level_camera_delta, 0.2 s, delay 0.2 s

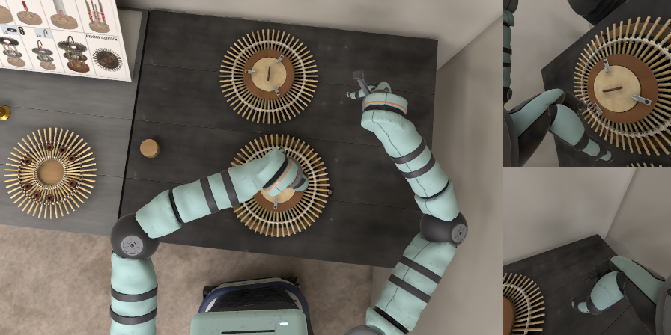R 242 1007 310, -48 84 27, 84 35 41, 19, tips 13 18 105, 13 61 105, 5 36 62. L 98 1045 145, 4 79 61, -62 -46 64, 53, tips 13 7 104, 13 -81 106, 5 -36 63. Base. Camera 1137, 0 99 13, 100 0 0

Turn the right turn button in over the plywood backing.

R499500500500500500501t500500500i499500500m500500500 L489515529501500499501t500500500i500497499m500500500 B500500500
